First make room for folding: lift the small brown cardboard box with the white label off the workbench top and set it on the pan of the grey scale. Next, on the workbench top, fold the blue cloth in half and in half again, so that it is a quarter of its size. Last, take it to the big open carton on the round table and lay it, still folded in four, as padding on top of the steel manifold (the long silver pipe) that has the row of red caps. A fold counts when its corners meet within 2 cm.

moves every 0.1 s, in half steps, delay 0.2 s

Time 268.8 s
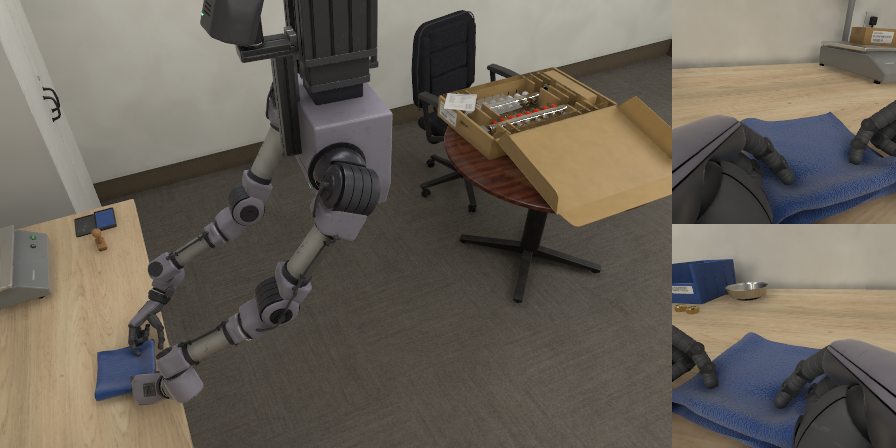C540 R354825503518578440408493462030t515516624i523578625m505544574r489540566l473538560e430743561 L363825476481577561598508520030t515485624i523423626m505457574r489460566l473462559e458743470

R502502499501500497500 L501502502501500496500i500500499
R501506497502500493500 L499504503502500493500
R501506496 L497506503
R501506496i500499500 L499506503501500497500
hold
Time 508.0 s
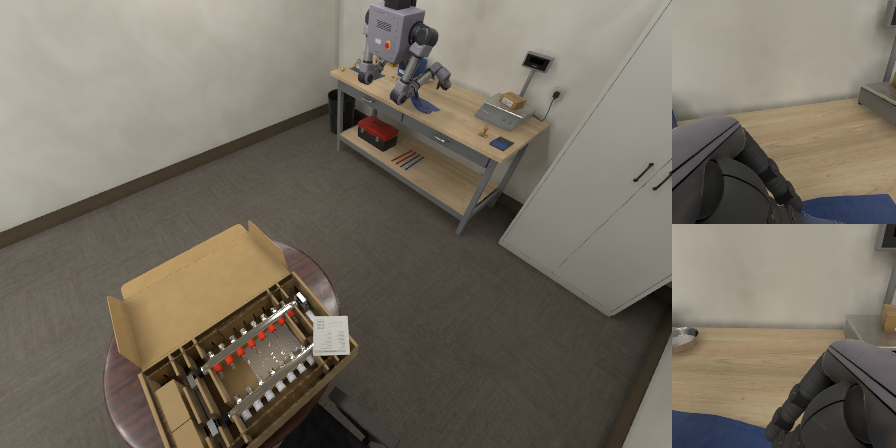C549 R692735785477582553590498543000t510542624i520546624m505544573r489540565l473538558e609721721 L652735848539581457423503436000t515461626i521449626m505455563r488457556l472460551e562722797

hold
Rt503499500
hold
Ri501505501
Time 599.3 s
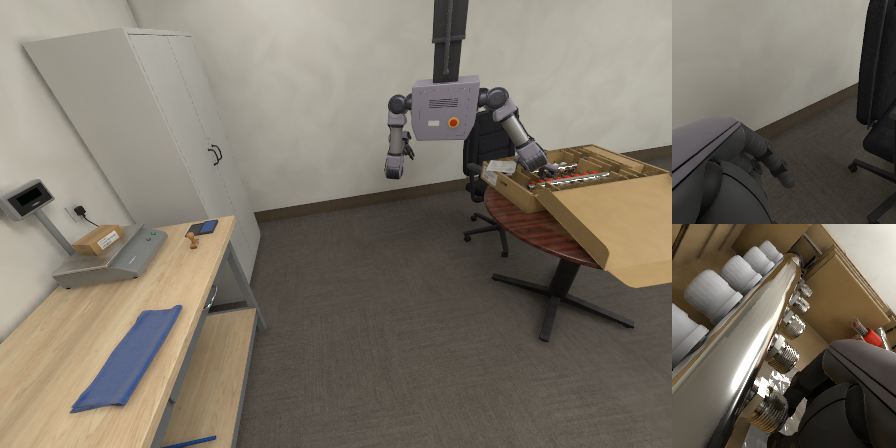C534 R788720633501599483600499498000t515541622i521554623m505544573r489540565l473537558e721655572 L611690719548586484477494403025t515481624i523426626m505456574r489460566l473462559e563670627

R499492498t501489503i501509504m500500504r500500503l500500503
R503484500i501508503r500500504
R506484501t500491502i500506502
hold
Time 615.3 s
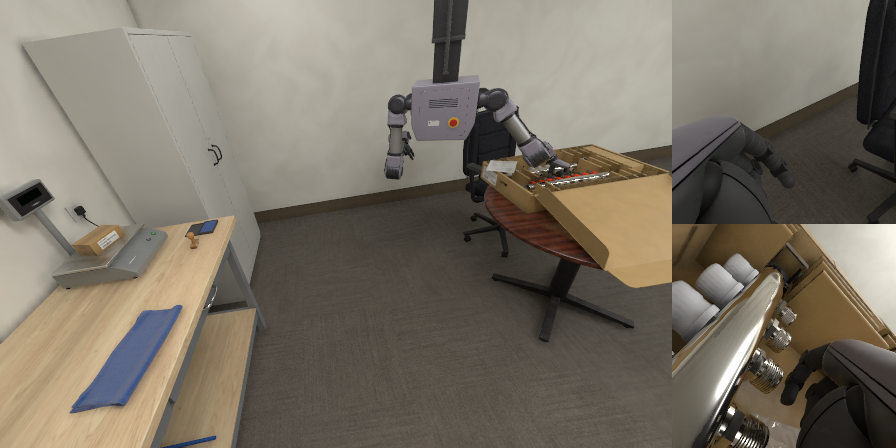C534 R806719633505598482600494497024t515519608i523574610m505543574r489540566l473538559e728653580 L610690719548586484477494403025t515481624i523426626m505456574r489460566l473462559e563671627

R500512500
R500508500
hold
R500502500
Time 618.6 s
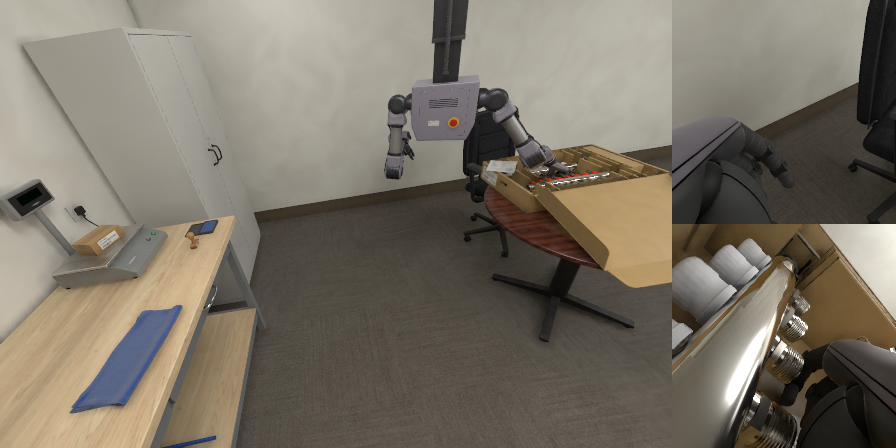C534 R806724633505598482600494497022t515520608i523572610m505543574r489540566l473538559e726655583 L610690719548586484477494403025t515481624i523426626m505456574r489460566l473462559e563671627

R490506497i500495500
R490504497t501504500i500496499
R490504497t501498500i500498499
R490506497t501495499i500495498m500500499r500500499l500500499
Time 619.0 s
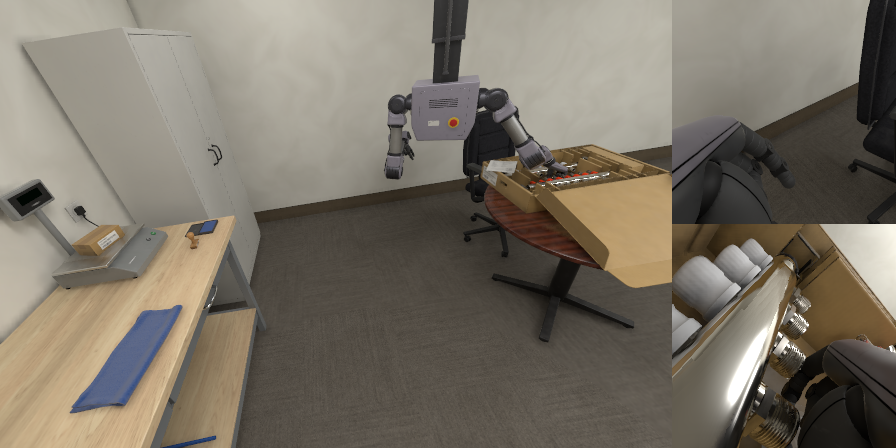C534 R805724633505598483600494497007t515531608i522562610m505543574r489540566l473538559e725655582 L611690719548586484477494403025t515481624i523426626m505456574r489460566l473462559e563671627

R490506497t500500499i499492498m500500497r500500497l500500497
R492504499t500503499i499491498
Rm500500497r500500497
Rt501504499i500495499m500500497r500500497l500500498
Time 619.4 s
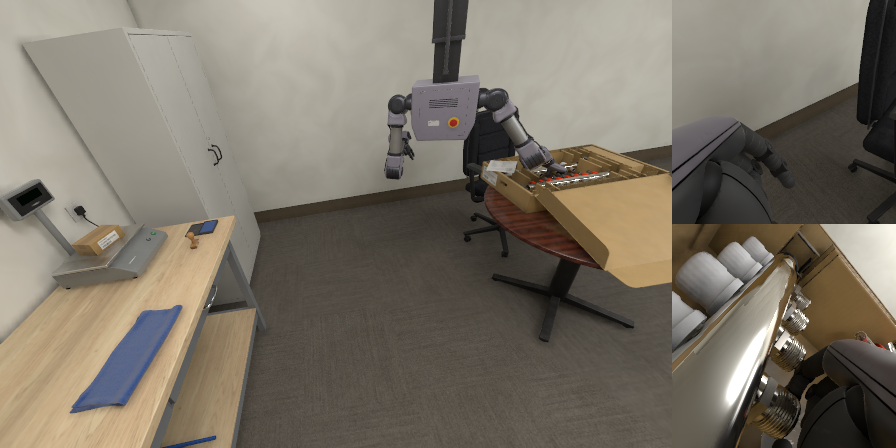C534 R803724633505598483600494497005t516530607i522556608m505543572r489540564l473538557e725656581 L611690719548586484477494403025t515481624i523426626m505456574r489460566l473462559e563671627

Ri500497500m500500497l500500498
R499502498t500501501i500499501m500500497r500500497l500500498
Ri500500502m500500497l500501498
Ri500500502m500501498r500501498
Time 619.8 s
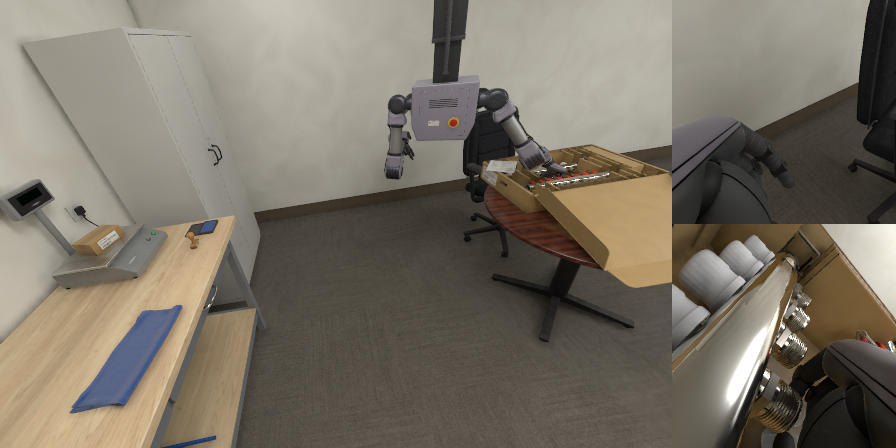C534 R803724633505598482600494497000t516534606i521549606m505543569r489540561l473538555e724656581 L610690719548586484477494403025t515481624i523426626m505456574r489460566l473462559e563671627

Rm500501500r500501500l500501500
Rt500500501m500500502r500500502l500500502
R497504500m500499503r500500503
Rm500499503r500500503l500499502
Rm500500503l500499502
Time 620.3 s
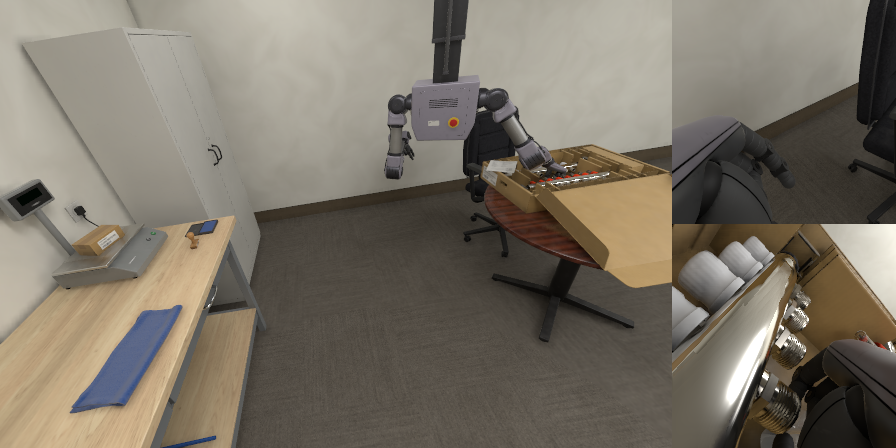C534 R803724633505598482600494497000t516534607i521549608m505544568r489541560l473539555e724656581 L611690719548586484477494403025t515481624i523426626m505456574r489460566l473462559e563671627

Rr500499502
Rm500500502l500500502
Rt500502500i500499501
Rt500504499i500496499m500500499r500501499l500501499
Rt500505498i499495498m500500497r500500497l500500498
Rt500506498r500500497
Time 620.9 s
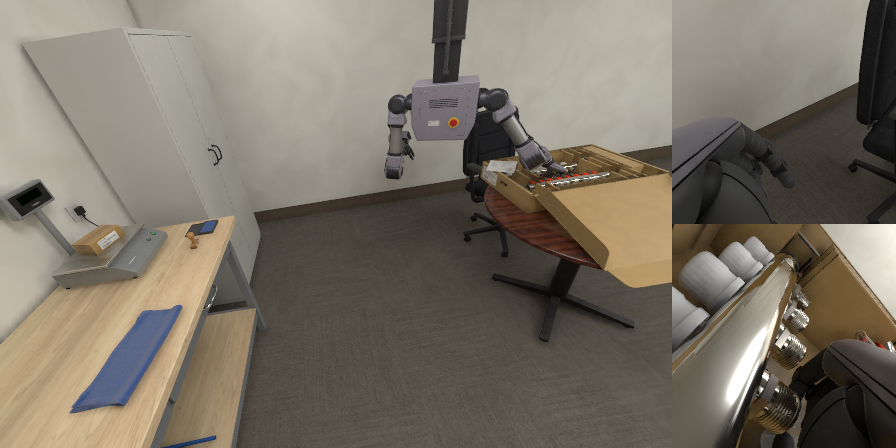C534 R803724633505598482600494497000t516534608i521549608m505543572r489540563l473538558e724656581 L611690719548586484477494403025t515481624i523426626m505456574r489460566l473462559e563671627

Ri500495498m500500497r500500497l500500498
Rm500500497r500501497l500500498
Rt501506498m500500497l500500498
Rm500500497r500501497l500501498
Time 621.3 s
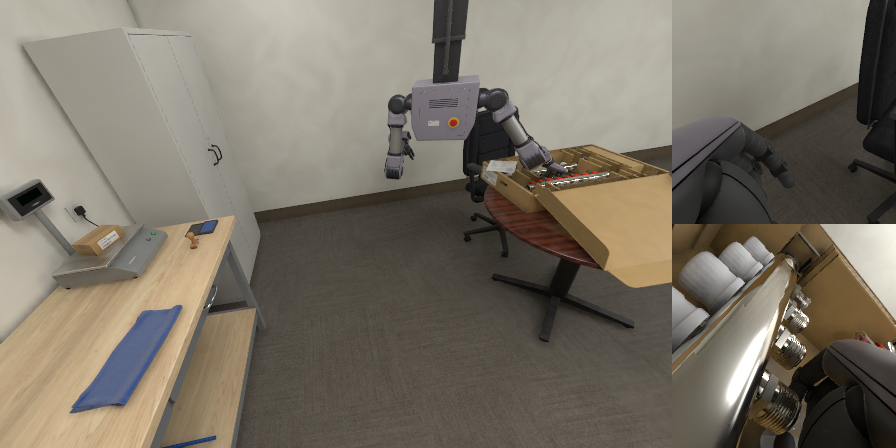C534 R803724633505598482600494497000t515535608i521548608m505543568r489541560l473538555e724656581 L611690719548586484477494403025t515481624i523426626m505456574r489460566l473462559e563671627

Rm500500497l500501498
Rr500501498l500501498
R497500500m500501498r500501499l500501498
R497496500
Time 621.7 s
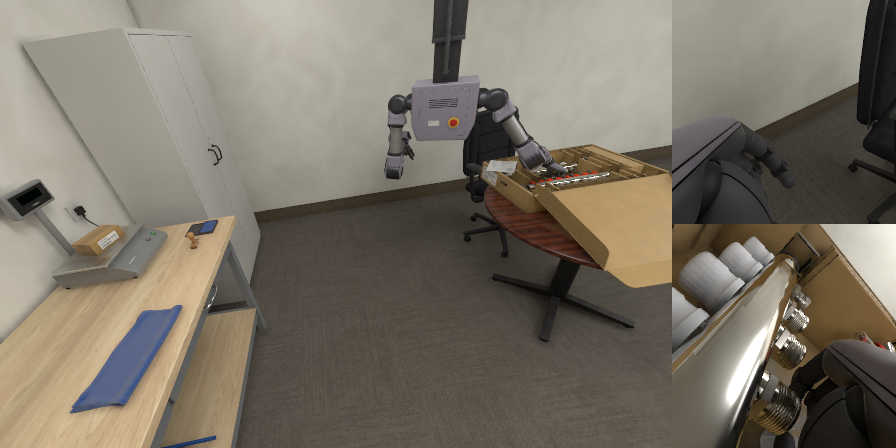C534 R803724633505598482600494497000t515535608i521548608m505544564r488542557l473539553e724656581 L611690719548586484477494403025t515481624i523426626m505456574r489460566l473462559e563671627

R499492498m500501499l500501499
R503488500t501507498
R504484502i499495497
R504484502
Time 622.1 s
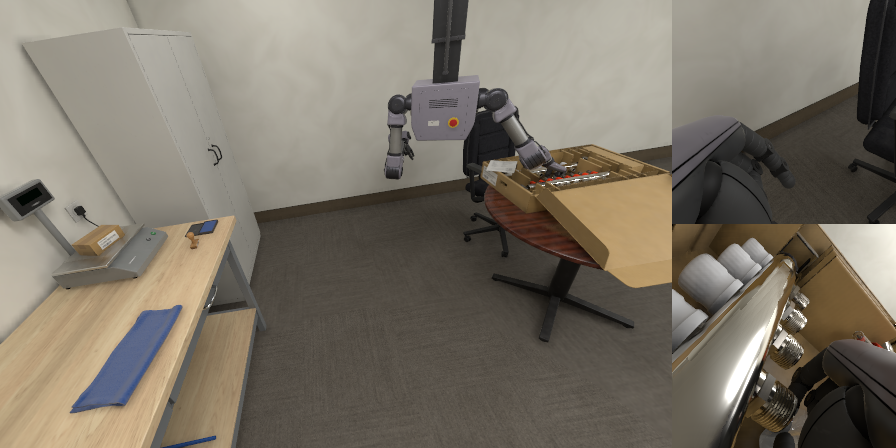C534 R802723633505598482600494497000t515535608i521548608m505545563r488543556l472540551e725655580 L610690719548586484477494403025t515481624i523426626m505456574r489460566l473462559e563671627

R501484502t501507497
R501486502
hold
hold
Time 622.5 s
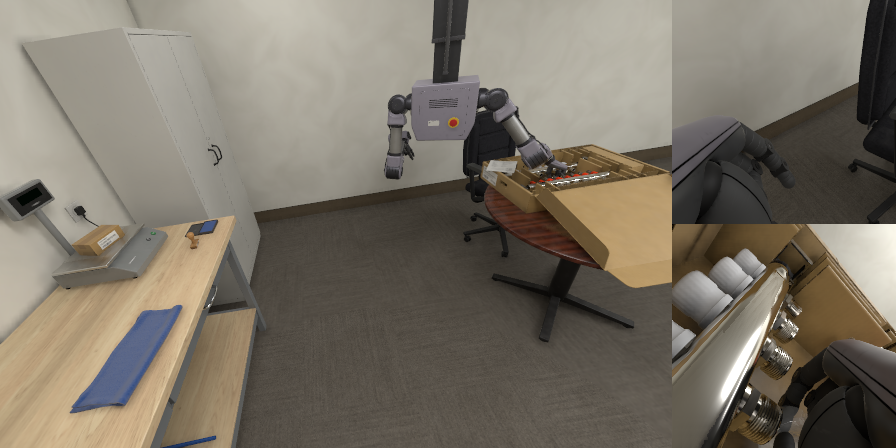C534 R803720633505598482600494497000t515536609i521548609m505545563r488543556l472540551e726654579 L610690719548586484477494403025t515481624i523426626m505456574r489460566l473462559e563671627

hold
R501486502
R501474502
R501466504i500494496
R499470506502500499500
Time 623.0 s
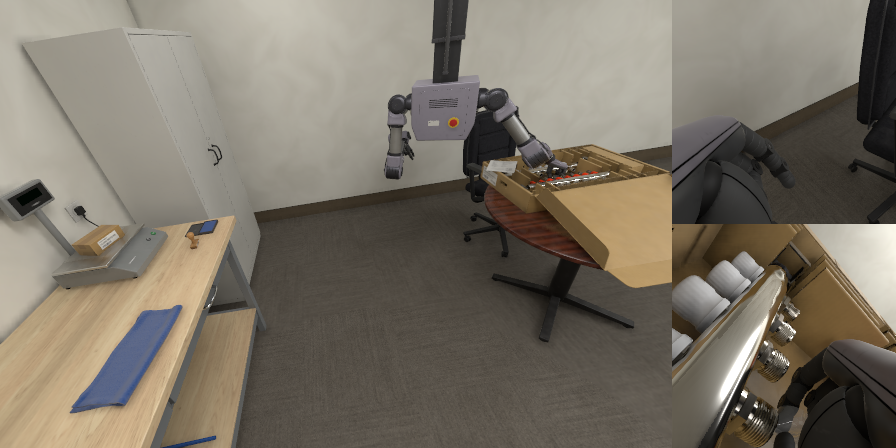C534 R803718634505598482600494497000t515536608i521548609m505545563r488543556l472540551e727653579 L610690719548586484477494403025t515481624i523426626m505456574r489460566l473462559e563671627

R497470507
R499472508503500500500
R498470514503500500500
R497472517504500499500
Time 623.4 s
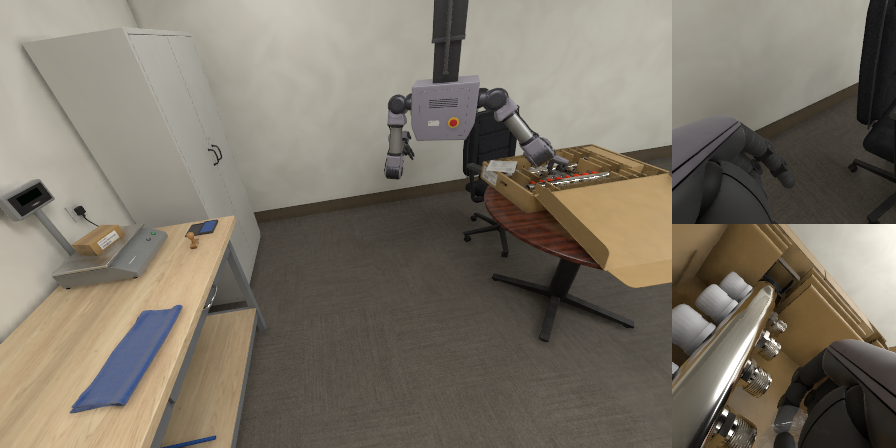C534 R803712635506598483600493497000t515536608i521548609m505545563r488543556l472540551e730650576 L610690719548586484477494403025t515481624i523426626m505456574r489460566l473462559e563671627

R495476518504500499500
R495478518506500501500
R497476520
R496476522504500499500
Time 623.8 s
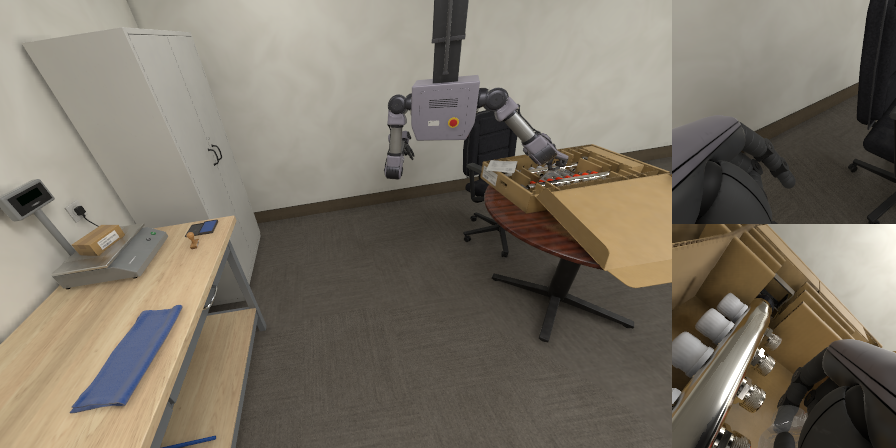C534 R802706638506599486600493497000t515536608i521548609m505545563r488543556l472540551e732648575 L610690719548586484477494403025t515481624i523426626m505456574r489460566l473462559e563671627

R493478522504500499500
R492478523
R493478522503500500500
R495480521504500499500
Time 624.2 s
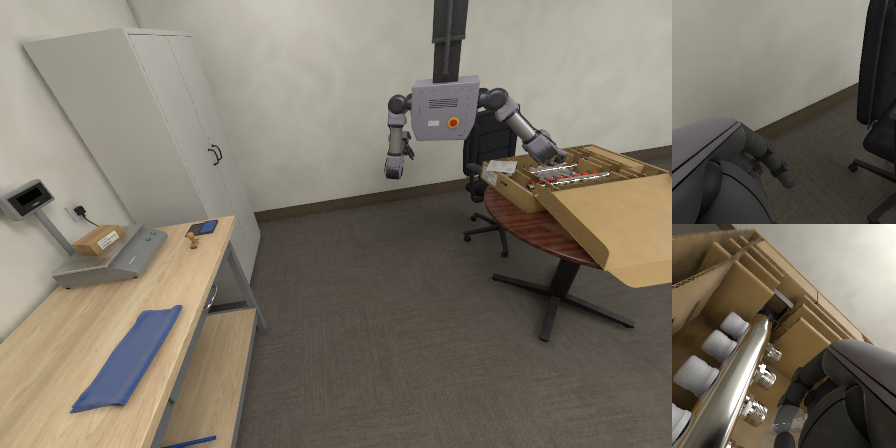C534 R801701642506599489600493496000t515536608i521548609m505545563r488543556l472540551e733647576 L610690719548586484477494403025t515481624i523426626m505456574r489460566l473462559e563671627

R493478522506500501500
R494480519
R498486514503500500500
hold
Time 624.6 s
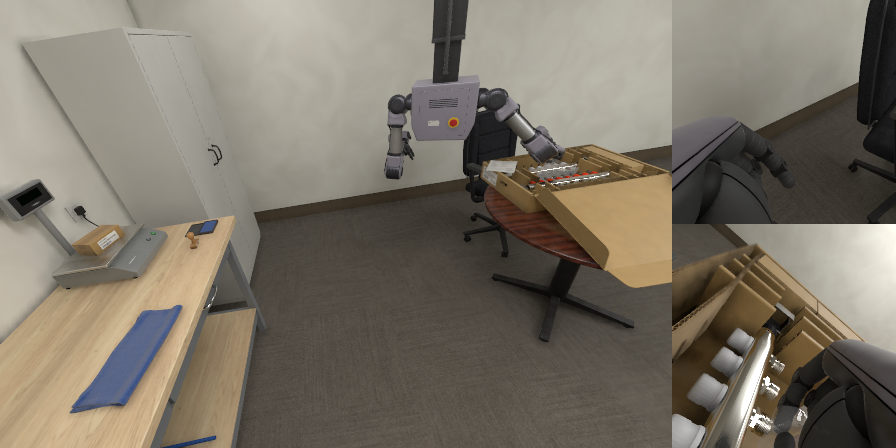C534 R800697647506599492600493496000t515536608i521548609m505545563r488543556l472540551e734647578 L610690719548586484477494403025t515481624i523426626m505456574r489460566l473462559e563671627

hold
R499500498
hold
R499492508
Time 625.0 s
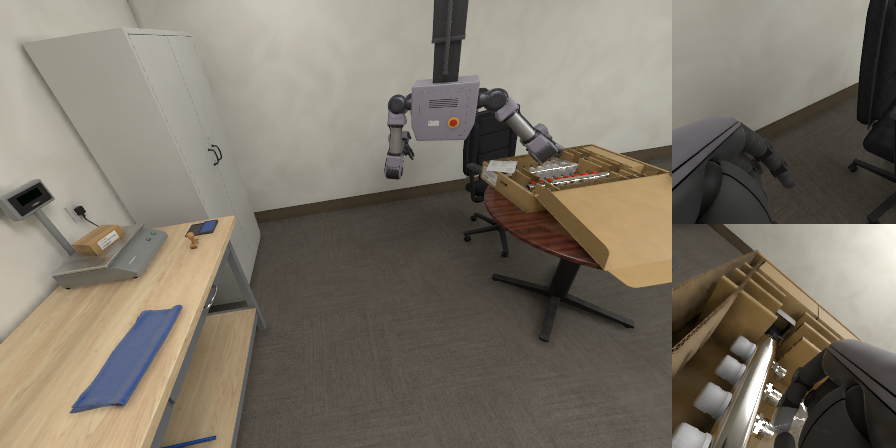C534 R800695648506600493600494496000t515536608i521548609m505545563r488543556l472540551e734647579 L610690719548586484477494403025t515481624i523426626m505456574r489460566l473462559e563671627

R499480520502504499500
R501470529503506500500
R502468530503506500500
R502468528503506500500
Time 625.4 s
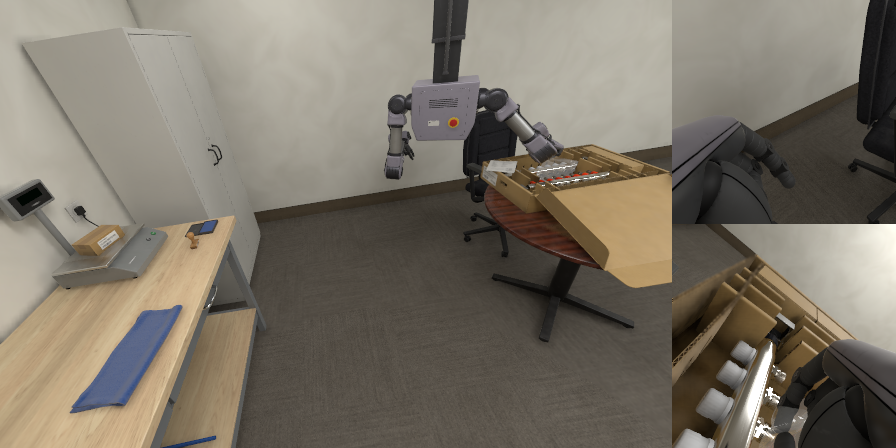C534 R799693651506600494600493494000t515536608i521548609m505545563r488543556l472540551e734648580 L610690719548586484477494403025t515481624i523426626m505456574r489460566l473462559e563671627

R501468526503506500500
R500468527503506500500
R501466526502506499500
R501466526502506499500
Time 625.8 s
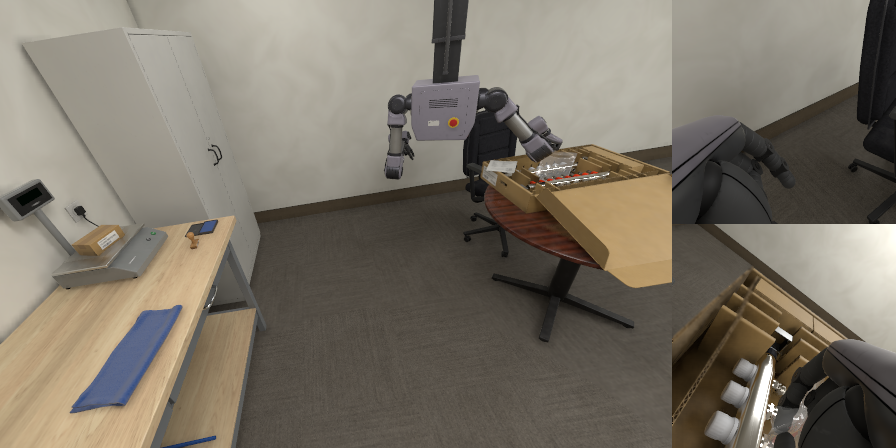C534 R800686657506600496599494490000t514536608i521548609m505545563r488543556l472540551e735649587 L610690719548586484477494403025t515481624i523426626m505456574r489460566l473462559e563671627

R502466523503506500500
R502466523504506499500
R502464523504506499500
R500474517502506499500
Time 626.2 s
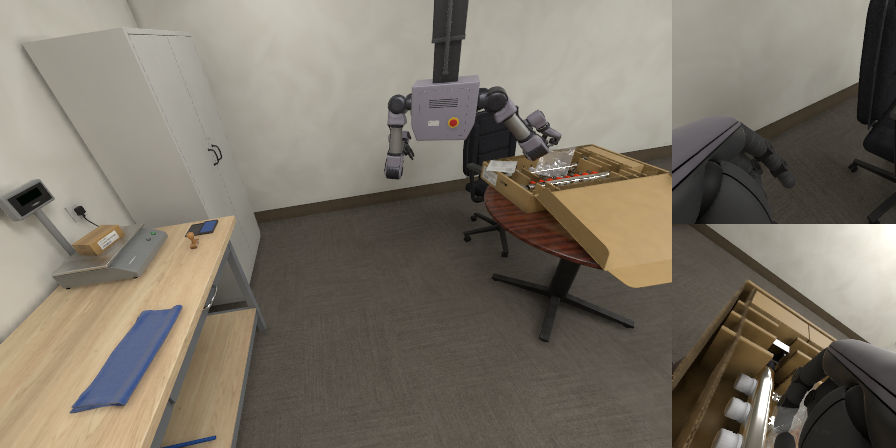C534 R800679662506600497599494486000t514536608i521548609m505545563r488543556l472540551e735651594 L610690719548586484477494403025t515481624i523426626m505456574r489460566l473462559e563671627

R501486509
hold
Rt503508497
hold
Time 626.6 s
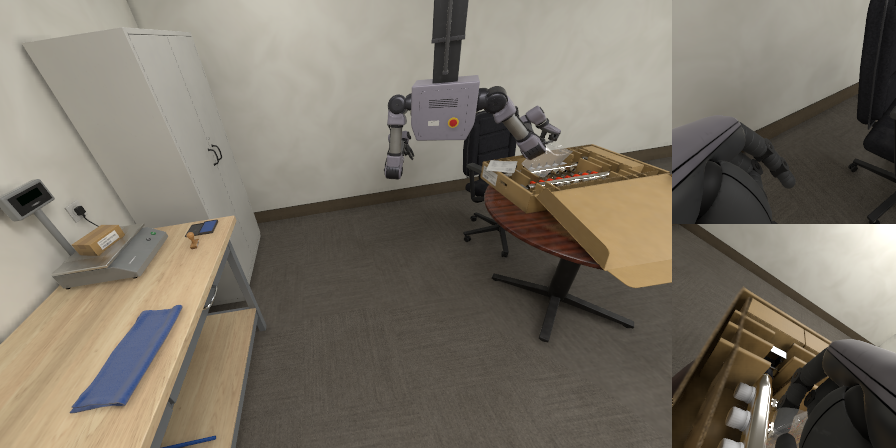C534 R800675664506600498598494483000t513535609i521547608m505545563r488543556l472540551e735651599 L610690719548586484477494403025t515481624i523426626m505456574r489460566l473462559e563671627

hold
R500504490i499494496
R501510477
R501516467
R499518464501500502500
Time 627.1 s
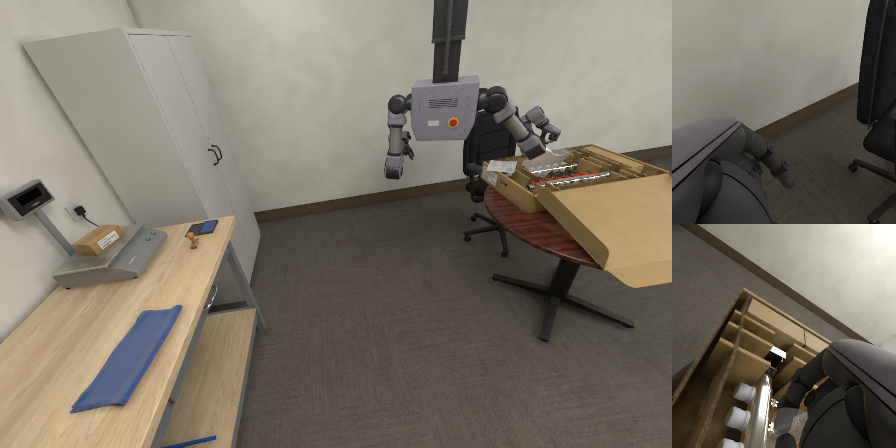C534 R800675664506600498598493483000t513536609i521547608m505545563r488543556l472540551e735651598 L610690719548586484477494403025t515481624i523426626m505456574r489460566l473462559e563671627

R497518465
R499518467
R499518467
R498516470
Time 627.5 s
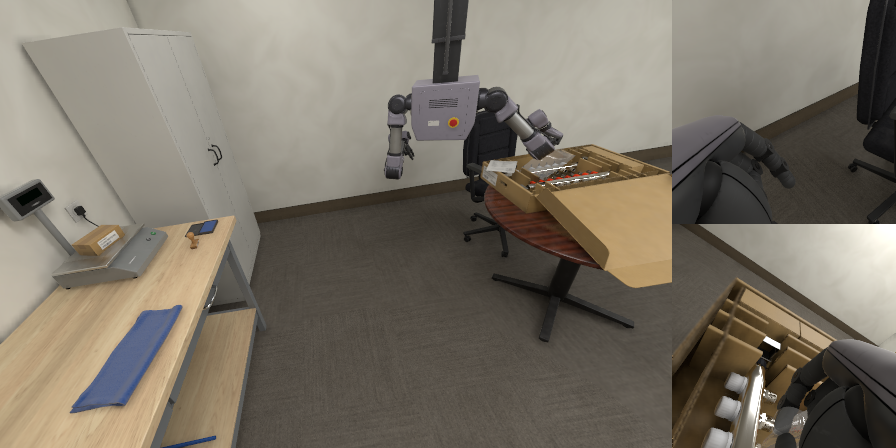C534 R800679657506600499598494483000t513536609i521547608m505545563r488543556l472540551e738647588 L610690719548586484477494403025t515481624i523426626m505456574r489460566l473462559e563671627

R499508481
R500502493
hold
hold
